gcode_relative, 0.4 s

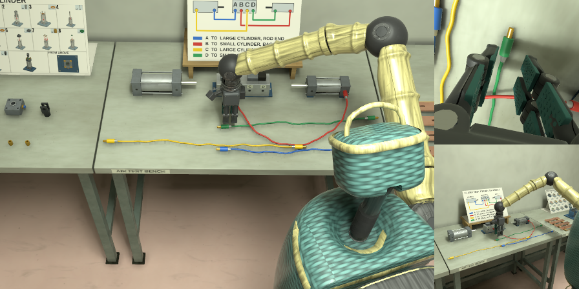R 758 52 69, 0 0 -100, 97 -26 0, 32. Base. Camera -388 500 1476, 58 -20 -79, -32 -95 1

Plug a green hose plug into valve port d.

G91 G1 X-3.0 Y1.0 Z-29.8 A0.0 B0.3 C1.8 S31.6
